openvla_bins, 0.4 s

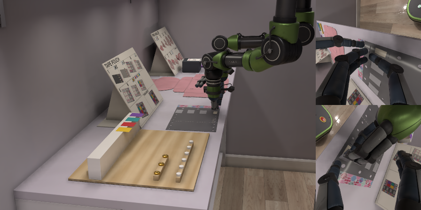R 231 -51 1767, -44 85 -28, -67 -52 -52, 126, tips 0 -75 145, 12 74 147, -12 74 147. L 254 -8 1766, 17 49 86, -13 87 -47, 1, tips 0 9 144, 12 -9 147, -12 -8 146. Base. Camera 562, -3 -96 -29

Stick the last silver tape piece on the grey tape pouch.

129 128 128 128 128 128 255 128 128 128 128 128 128 128 128 128 126 144 123 122 128 130 1 128 128 128 128 128 128 128 128 128 128 128 128
